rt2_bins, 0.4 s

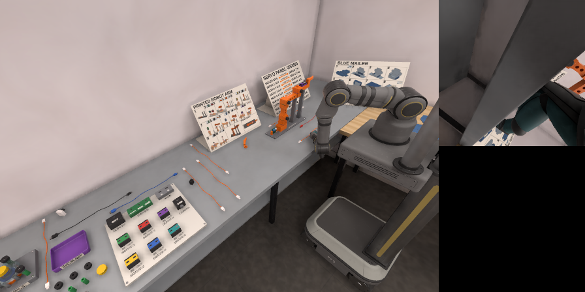R 370 -33 12, 0 -97 -24, 100 0 0, 23, tips 12 15 104, 13 64 105, 6 37 59. Base. Camera -98 996 785, 66 -42 -62, -61 -79 -11

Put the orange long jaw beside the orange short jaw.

0 128 128 137 128 128 128 182 128 128 128 128 128 128 128 128 128 128 128 128
